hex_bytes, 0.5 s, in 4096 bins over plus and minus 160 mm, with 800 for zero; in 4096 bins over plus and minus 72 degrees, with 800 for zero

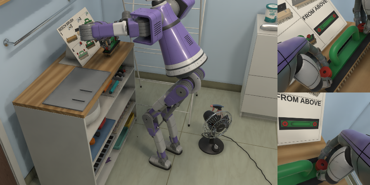R -204 1013 2106, -15 98 -9, -49 0 87, 19, tips 14 30 124, 24 65 125, 6 64 125, -10 40 60. L -256 1014 1951, 12 99 11, 70 0 -71, 20, tips 16 -30 124, 24 -65 125, 6 -65 124, -10 -40 61. Base. Camera 1081, -2 59 81, 100 3 0

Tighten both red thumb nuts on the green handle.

8047F38068178077AFBD57D173A82C81086C81980187381280080081E80680B8078138007A4BBC8028AF82681278781E80078D81380080080D800800800
